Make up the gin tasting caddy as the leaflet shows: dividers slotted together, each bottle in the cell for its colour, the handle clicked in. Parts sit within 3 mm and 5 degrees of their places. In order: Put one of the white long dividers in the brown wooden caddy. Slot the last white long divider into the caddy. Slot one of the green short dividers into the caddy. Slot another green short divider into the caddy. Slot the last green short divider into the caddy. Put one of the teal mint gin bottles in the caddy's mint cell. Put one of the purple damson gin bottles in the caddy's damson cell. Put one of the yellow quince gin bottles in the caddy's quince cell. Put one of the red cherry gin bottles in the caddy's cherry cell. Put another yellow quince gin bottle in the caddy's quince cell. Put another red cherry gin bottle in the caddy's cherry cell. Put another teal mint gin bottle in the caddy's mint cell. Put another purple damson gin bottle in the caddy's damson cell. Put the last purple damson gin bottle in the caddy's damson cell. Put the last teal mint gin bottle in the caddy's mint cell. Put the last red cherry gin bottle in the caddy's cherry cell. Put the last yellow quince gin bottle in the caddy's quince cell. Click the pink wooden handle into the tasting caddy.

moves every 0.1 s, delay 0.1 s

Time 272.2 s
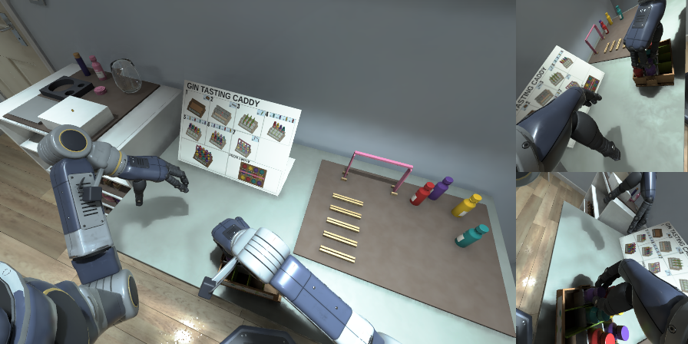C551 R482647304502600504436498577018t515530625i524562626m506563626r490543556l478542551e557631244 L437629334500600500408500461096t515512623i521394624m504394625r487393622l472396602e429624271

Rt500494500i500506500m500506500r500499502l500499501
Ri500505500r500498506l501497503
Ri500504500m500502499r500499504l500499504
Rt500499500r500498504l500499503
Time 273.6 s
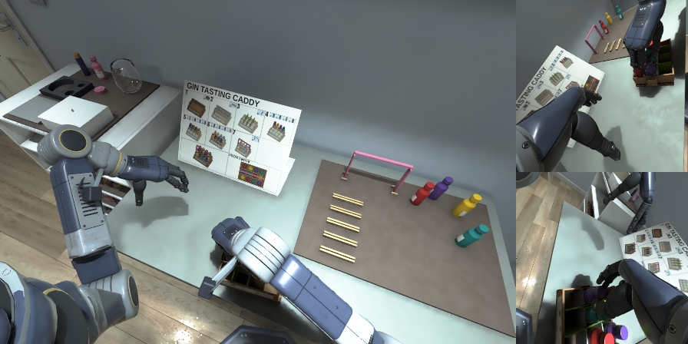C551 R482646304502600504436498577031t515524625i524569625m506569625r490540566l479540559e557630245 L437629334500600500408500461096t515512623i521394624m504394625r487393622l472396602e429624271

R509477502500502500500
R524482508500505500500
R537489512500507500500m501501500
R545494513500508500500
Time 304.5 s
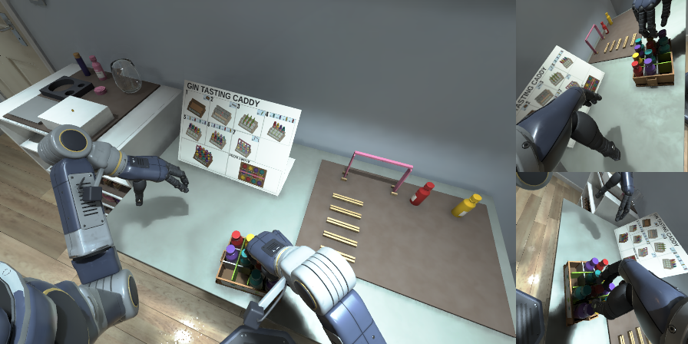C551 R504638292501600501441500580031t515524624i524569625m506570626r490540566l478540559e557630220 L437629334500600500408500461096t515512623i521394624m504394625r487393622l472396602e429624271

R545496520500510500500t500499500i500501500
R545496520500511500500
R544497521500511500500m500501500
R545499520500511500500
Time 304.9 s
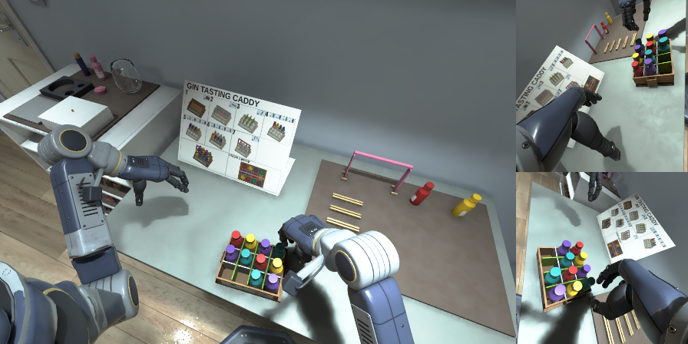C551 R523636302500600501454499589032t515523624i524570625m506570626r490540566l478540559e554630220 L437629334500600500408500461096t515512623i521394624m504394625r487393622l472396602e429624271

R545499519500511500500
R545498519500511500500
R545499520500510499500i500501500
R544499521500510499500
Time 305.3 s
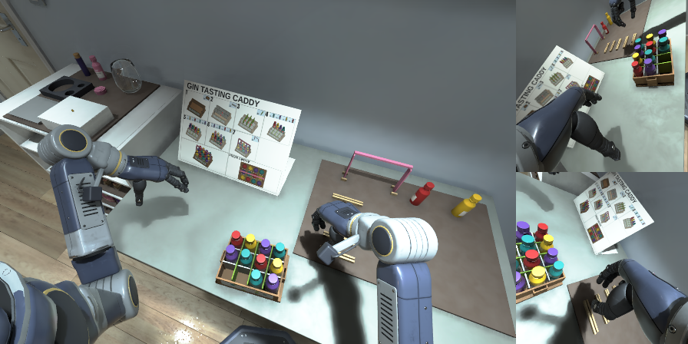C551 R542635311500600500469500595033t515523624i524570625m506571626r490540566l478540559e553631225 L437629334500600500408500461096t515512623i521394624m504394625r487393622l472396602e429624271

R544499522500511500500t500499500
R546499522501511500500
R546498522501511500500m500501499
R544498522500511500500
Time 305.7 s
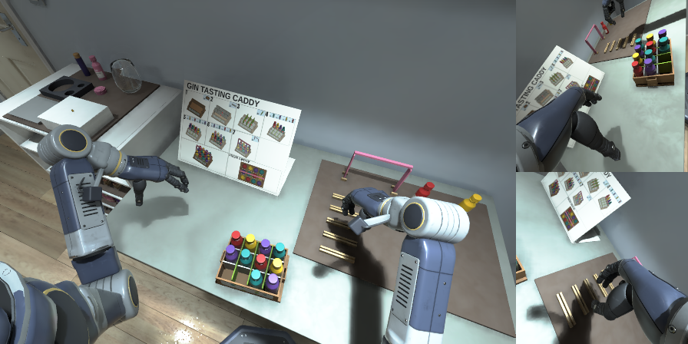C551 R562635320500600501484499599034t515523624i524571625m506571626r490540566l478540559e554632235 L437629334500600500408500461096t515512623i521394624m504394625r487393622l472396602e429624271

R543498522500511500500i500501500m500501500
R544498521500511499500e516495524
R545498521500511499500t500499500
R545498521501510500500
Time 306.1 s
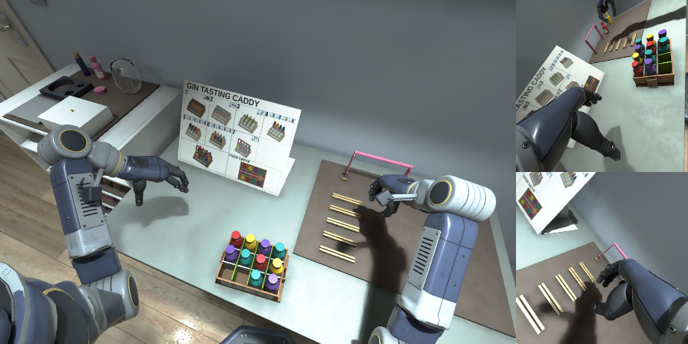C551 R581634330500600500501500600035t515522624i524572625m506572625r490540566l478540559e560630247 L437629334500600500408500461096t515512623i521394624m504394625r487393622l472396602e429624270

R544498521501510500500
R544497520501511499500
R543496520501511499500t500499500m500501500
R543497520500511500500
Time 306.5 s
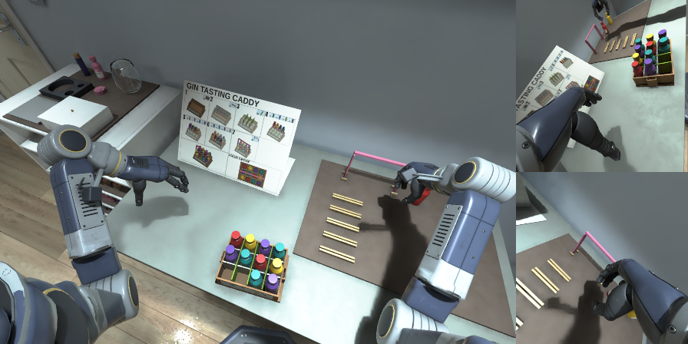C551 R601634340500600500517500599035t515522624i524572625m506572625r490540566l478540559e567626257 L437629334500600500408500461096t515512623i521394624m504394625r487393622l472396602e429624270

R543498521500511500500i500501500
R544498521501511499500
R544499521501511499500
R545501520501511500500
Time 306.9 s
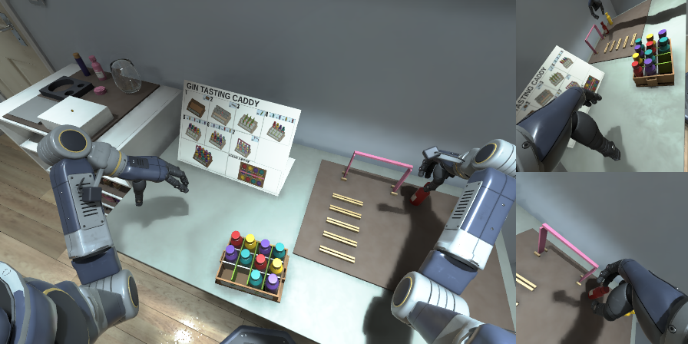C551 R620633350499600500533500595037t515521624i524573625m506573625r490540566l478540559e575619267 L437629334500600500408500461096t515512623i521394624m504394625r487393622l472396602e429624270

R536506515501509500500
R519514508
R506520503
R500522500
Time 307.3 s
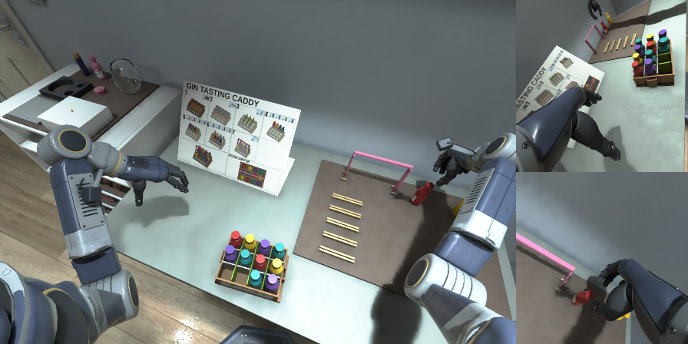C551 R632637355499600500542500591037t515521624i524573625m506573625r490540566l478540559e581613273 L437629334500600500408500461096t515512623i521394624m504394625r487393622l472396602e428624270

R498521499500500499500
R498518499
R499514500
R500510500
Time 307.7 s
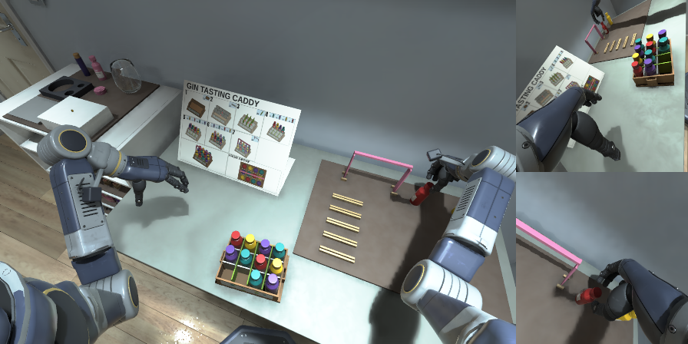C551 R632646356500600500542500591037t515521624i524573625m506573625r490540566l478540559e579615271 L437629334500600500408500461096t515512623i521394624m504394625r487393622l472396602e429624270

R500506499
hold
hold
hold
hold
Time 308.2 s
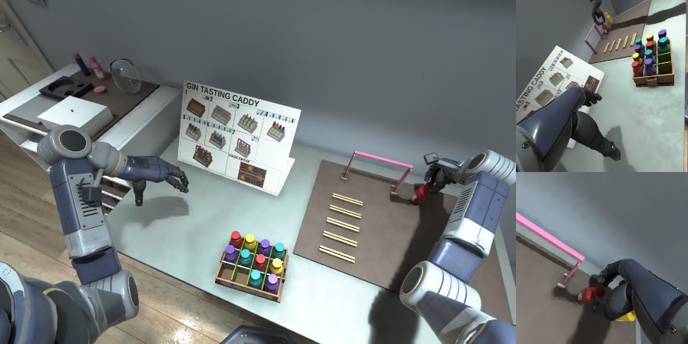C551 R632649356500600500542500591037t515521624i524573625m506573625r490540566l478540559e579616271 L437629334500600500408500461096t515512623i521394624m504394625r487393622l472396602e429624270

hold
R499499499
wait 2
R499499500
hold
Rt500504500i500496500m500495500
Ri500495500
Rt500504500i500495500m500495500
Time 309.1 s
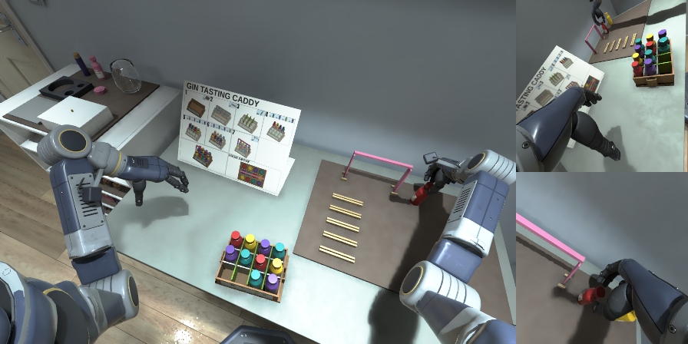C551 R632649356500600500542500591036t515521624i524572625m506572625r490540566l478540559e579616271 L437629334500600500408500461096t515512623i521394624m504394625r487393622l472396602e429624270

Rt500503500i500495500m500495500
Rt500503500i500495500m500495500
Rt500503500i500495500m500495500
Rt500503500i500494500m500494500
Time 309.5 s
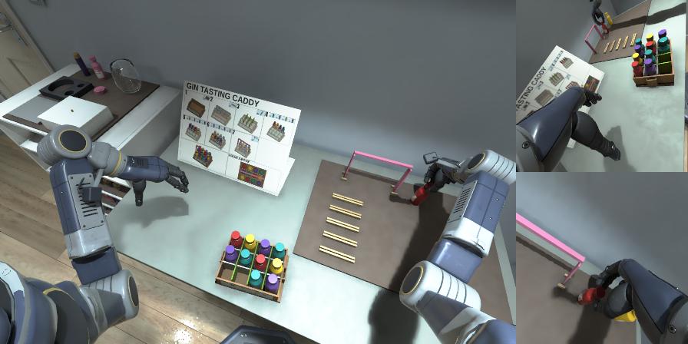C551 R632648356500600500542500591025t515526624i524566626m506565626r490540566l478540559e579616271 L437629334500600500408500461096t515512623i521394624m504394625r487393622l472396602e429624270

Rt500503500i500494500m500495500
Rt500504500i500494500m500494500
Rt500500501i499498500m500499499
Rt500505499i499498499m500498499
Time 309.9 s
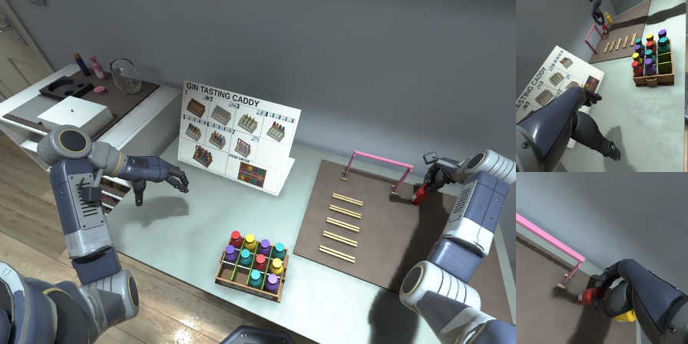C551 R632648356500600500542500591018t515528624i524560626m506560626r490540566l478540559e579616271 L437629334500600500408500461096t515512623i521394624m504394625r487393622l472396602e429624270

Rt501510497i499497498m500497497r500500497l501500498
Rt501512496i499496498m500495498
Rt501511497i499494498m500494498r500500497l501500497
Rr500500497
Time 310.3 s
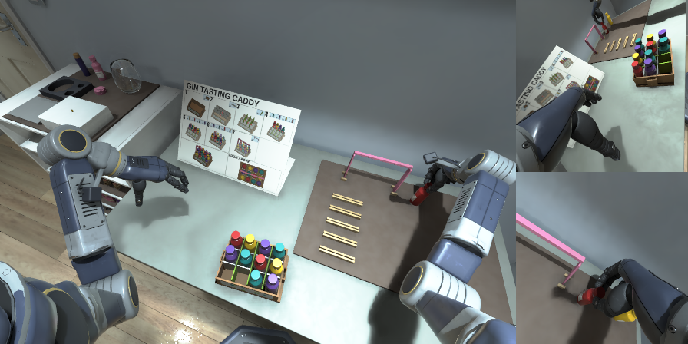C551 R632649356500600500542500591016t515529624i524560625m506560625r490540564l479540558e579616271 L437629334500600500408500461096t515512623i521394624m504394625r487393622l472396602e429624270

Rr500500497l500500498
Rr500500497l500500498
R500498499
R500493499r500501497l500501498
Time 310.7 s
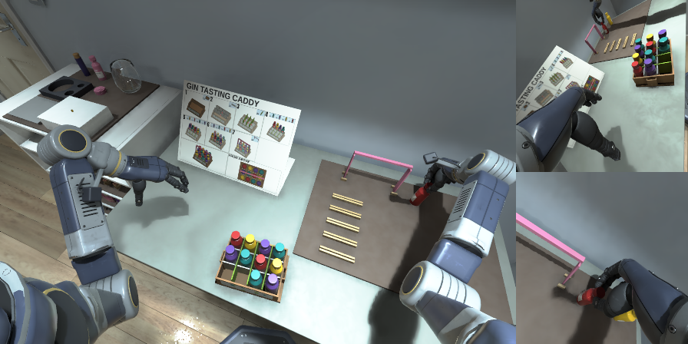C551 R632649356500600500542500591016t515529624i524560625m506559626r490540561l479540555e579616271 L437629334500600500408500461096t515512623i521394624m504394625r487393622l472396602e429624270

R500484499
R499474498
R499467498r500501498l500501498
R499463499
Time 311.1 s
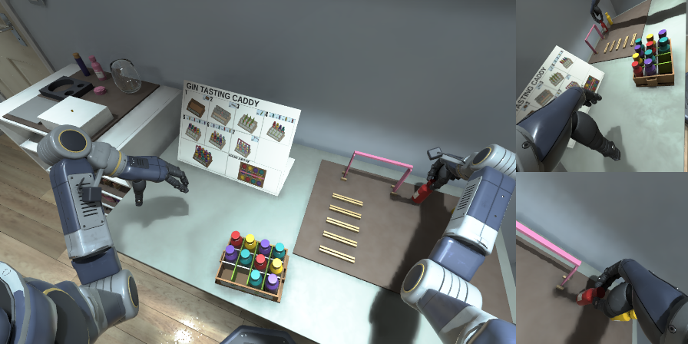C551 R632643356500600500542500591016t515529624i524560625m506559626r490541558l479541553e579615272 L437629334500600500408500461096t515512623i521394624m504394625r487393622l472396602e428624270

R500463499
R500464499r499501499
R498465498
R485471492500497500500
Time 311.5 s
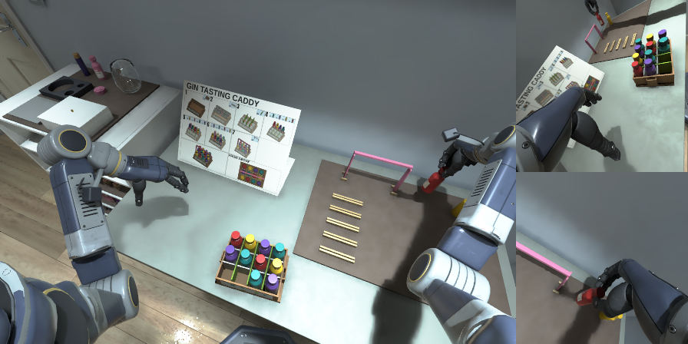C551 R632627356500600501542500591016t515529624i524560625m506559626r490541556l478542551e582611276 L437629334500600500408500461096t515512623i521394624m504394625r487393622l472396602e429624270

R470480486500493500500
R460490482500491500500
R455496480500490500500
R453499479499489501500
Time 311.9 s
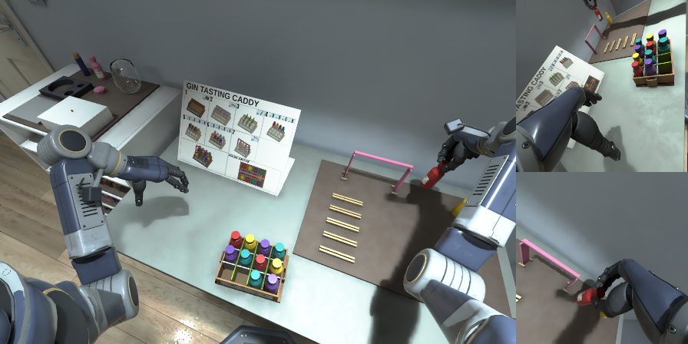C551 R621618351500600501534499594016t515529624i524559625m506559626r490542556l478542551e579613274 L437629334500600500408500461096t515512623i521394624m504394625r487393622l472396602e428624270

R453500478499489501500
R454501478500490501500
R455500479500490501500
R454499479500489500500
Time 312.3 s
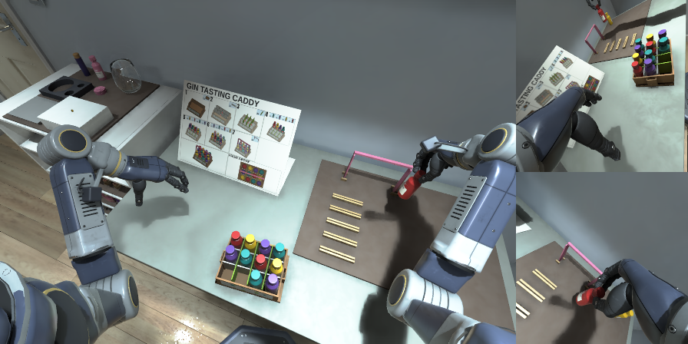C551 R601618342500600501519499598016t515529624i524559625m506559626r490542556l478542551e572620267 L437629334500600500408500461096t515512623i521394624m504394625r487393622l472396602e429624270

R453500478499489500500
R453501478499489501500
R452500479499489501500
R453499479500489501500
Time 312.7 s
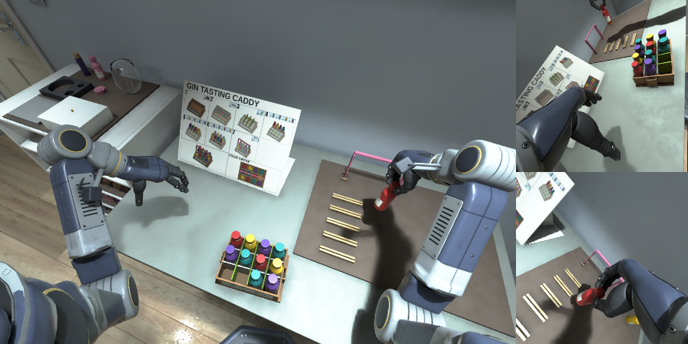C551 R581618333500600501504499600016t515529624i524559625m506559626r490542556l478542551e566625260 L437629334500600500408500461096t515512623i521394624m504394625r487393622l472396602e429624270

R454499479500489501500
R453500479499490501500
R453501480500490500500
R454500480500490500500
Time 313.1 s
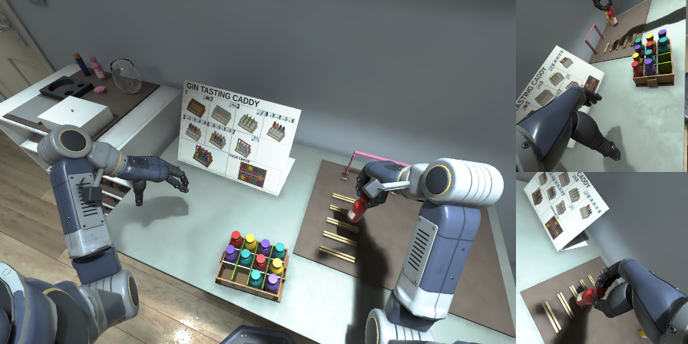C551 R561618324499600501488499599016t515529624i524559625m506559626r490542556l478542551e560628254 L437629334500600500408500461096t515512623i521394624m504394625r487393622l472396602e429624270

R455499480500489501500
R455499479500489501500
R454499479500490500500
R454499479499490500500
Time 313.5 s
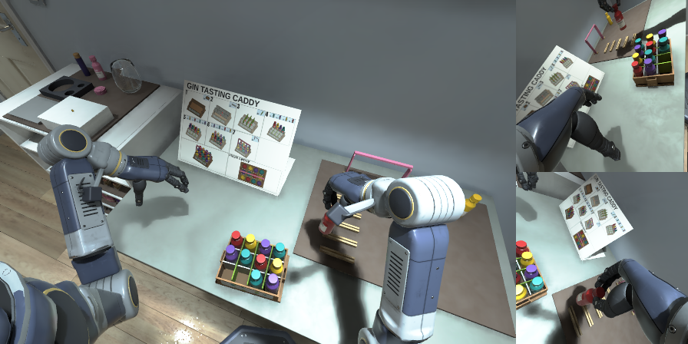C551 R541618316499600501472499596016t515529624i524559625m506559626r490542556l478542551e557630248 L437629334500600500408500461096t515512623i521394624m504394625r487393622l472396602e429624271

R455499480499489501500
R456499480500489501500
R457499479500490501500
R457499478500490500500
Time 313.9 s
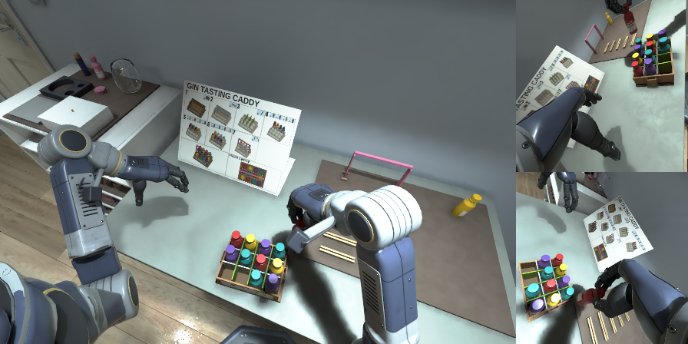C551 R520618307499600500457499590016t515529624i524559625m506559626r490542556l478542551e555630247 L437629334500600500408500461096t515512623i521394624m504394625r487393622l472396602e429624271

R457499479500490500500
R457499479500490501500
R458500479500490501500
R465506482500491501500
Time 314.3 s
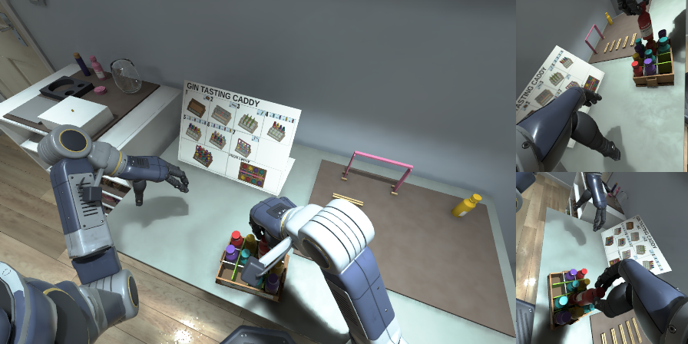C551 R501618298499600500444500583016t515529624i524559625m506559626r490542556l478542551e552629251 L437629334500600500408500461096t515512623i521394624m504394625r487393622l472396602e429624271

R474513486500493501500
R486518492
R496519497
R501518499
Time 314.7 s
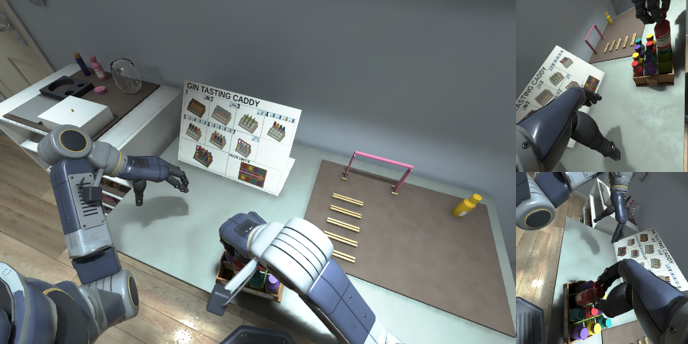C551 R489623293499600500436499577015t515529624i524559625m506559626r490542556l478542551e551630248 L437629334500600500408500461096t515512623i521394624m504394625r487393622l472396602e429624271

R501516499
R500513499
R500508499
R501504499t500511497i499496499r500501500
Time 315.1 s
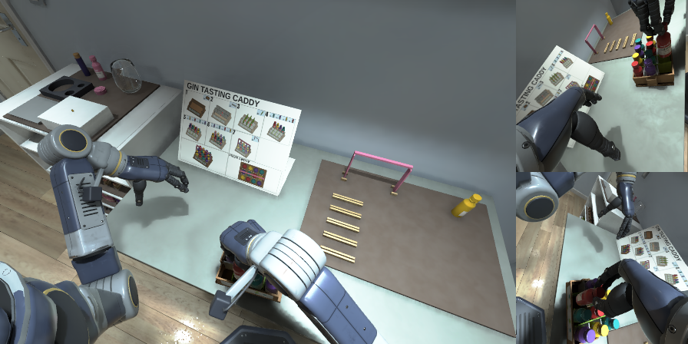C551 R489630293499600500436499577015t515529624i524559625m506559626r490542556l478542551e554631240 L437629334500600500408500461096t515512623i521394624m504394625r487393622l472396602e429624271

hold
hold
hold
hold
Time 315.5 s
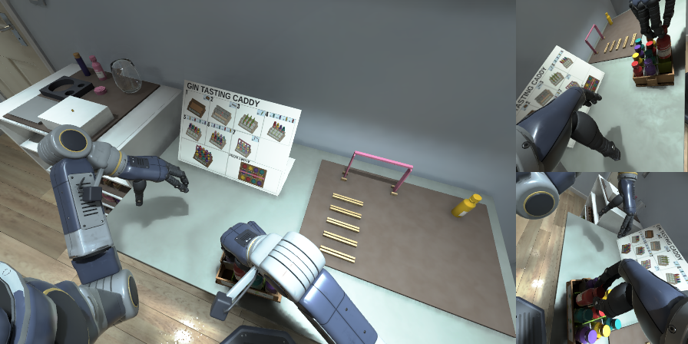C551 R489631293499600500436499577015t515529624i524560626m506559626r490543556l478542551e554631239 L437629334500600500408500461096t515512623i521394624m504394625r487393622l472396602e429624271

hold
R501499499
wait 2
R501500499501500500500
R501501498
R500503498502500500500
R500505498
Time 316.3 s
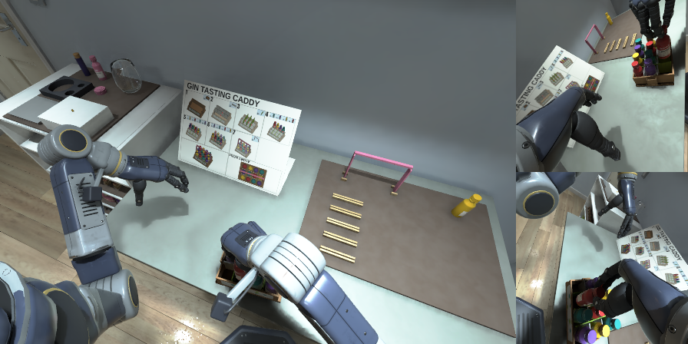C551 R489632293499600501436498577015t515529624i524560626m506559626r490543556l478542551e555631238 L437629334500600500408500461096t515512623i521394624m504394625r487393622l472396602e429624271

R500506499502500500500
R500507499
R501510499
R502514499
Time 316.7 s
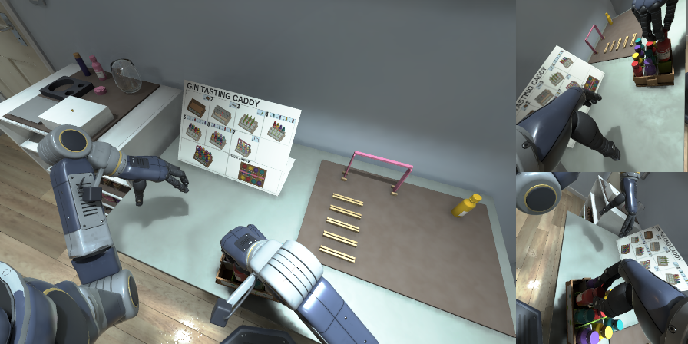C551 R489635293499600503436497577015t515529624i524560626m506559626r490543556l478542551e556632234 L437629334500600500408500461096t515512623i521394624m504394625r487393622l472396602e429624271

R501517499
R500517498
R500516499
R501515499
